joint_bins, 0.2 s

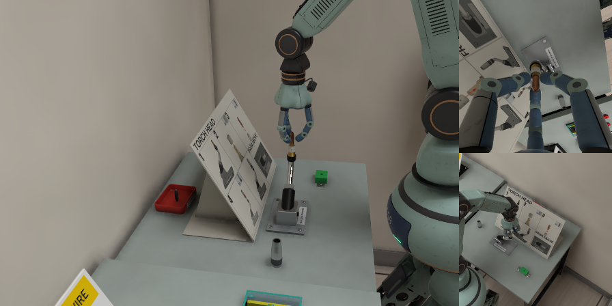R joints 27 5 127 6 41 -139, 307 -160 217, 0 0 -100, -30 95 0, 18, tips 0 -17 146, 15 8 147, -15 8 146. Torso joints 280. Base. Camera 466 945 722, 1 -90 -44, -100 1 -4

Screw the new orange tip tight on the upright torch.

128 128 128 128 128 44 32 128 128 128 128 128 128 128 128 128 128 128 128 128
